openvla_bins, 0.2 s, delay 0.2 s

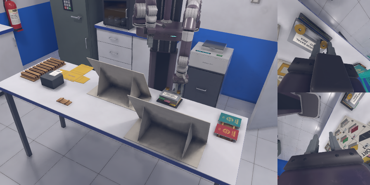R 75 -332 1555, -3 83 56, 14 56 -82, 36. L 270 -10 1529, -3 83 56, 100 4 0, 26. Base. Camera 915, 3 -83 -56

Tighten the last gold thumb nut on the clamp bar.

128 128 128 128 128 128 98 128 128 128 128 121 123 110 128 128 128
